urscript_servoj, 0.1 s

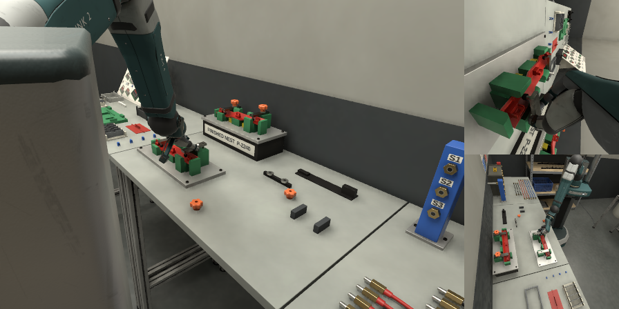R joints 30 55 96 -30 -64, 648 -360 70, 21 -74 -64, 96 28 -1, 7, tips 15 31 124, 15 61 125, 7 45 62. Torso joints 736. Base. Camera -200 -120 445, 83 -37 -42, -39 -92 3
servoj([0.5151, 0.9676, 1.6738, -0.5284, -1.1202])
rq_move(237)
set_thumb([0.015, 0.031, 0.124])
set_index([0.015, 0.061, 0.125])
set_middle([0.007, 0.045, 0.062])
set_torso([0.736])
set_base([0.000, 0.000, 0.0000])

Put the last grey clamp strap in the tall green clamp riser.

servoj([0.5158, 0.9631, 1.6756, -0.5256, -1.1208])
rq_move(255)
set_thumb([0.017, 0.047, 0.119])
set_index([0.018, 0.046, 0.120])
set_base([0.000, 0.000, 0.0003])
